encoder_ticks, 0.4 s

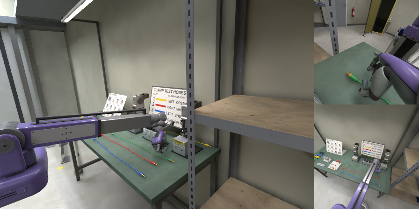R joints -2 82 291 -32 -111 163, 746 -99 49, 14 -35 -93, -93 -38 0, 11, tips 17 27 104, 18 68 105, 7 36 87, -9 31 78, -18 32 70. Torso joints 683. Base. Camera 223 -861 586, 53 82 -24, 83 -55 -6
2027,2985,291,1688,785,3905,11,17,27,104,18,68,105,7,36,87,-9,31,78,-18,32,70,683,0,0,2048

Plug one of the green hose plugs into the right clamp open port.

2044,2966,300,1674,824,3879,11,18,26,104,18,69,105,6,36,87,-9,31,78,-18,32,70,683,0,0,2048
